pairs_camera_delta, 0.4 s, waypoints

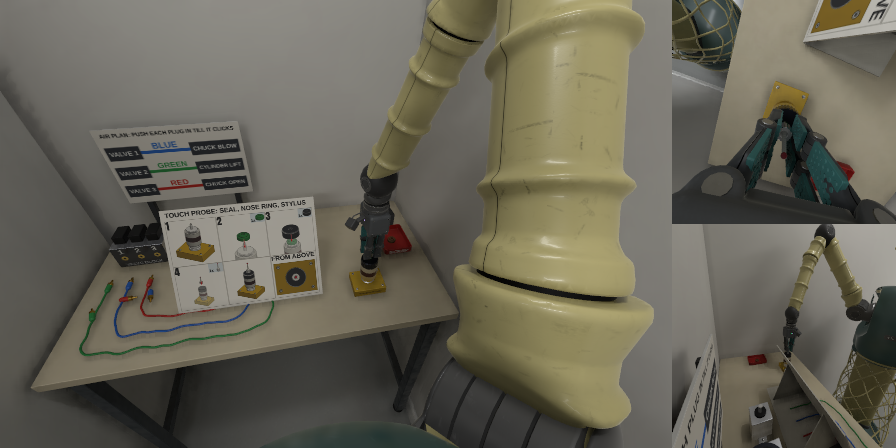R 99 73 813, 0 77 64, -25 -62 74, 16. Base. Head -40 40. Camera 737, 0 -77 -64

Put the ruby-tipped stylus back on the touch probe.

position x=+0 y=+2 z=+4 rotation rx=+0.0 ry=+0.0 rz=+0.1 grip=-15 | base forward=+0 left=+0 turn_left=+0.0 | head pan=+0.2 tilt=-0.1
